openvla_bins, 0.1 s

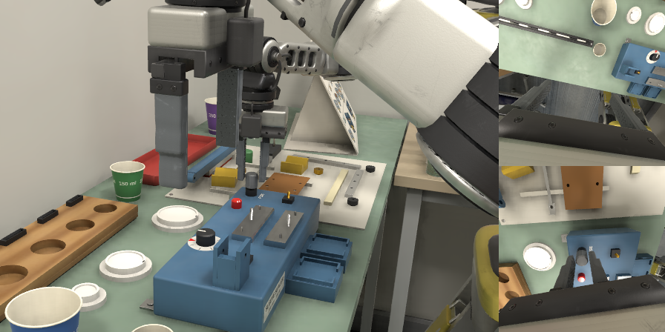R 5 13 1027, -4 95 32, 99 8 -13, 26. L -39 -13 499, -4 95 32, 31 -29 90, 110. Base. Camera 1261, 4 -95 -32

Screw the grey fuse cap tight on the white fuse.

128 128 128 128 128 128 76 128 128 128 128 128 128 255 128 128 128
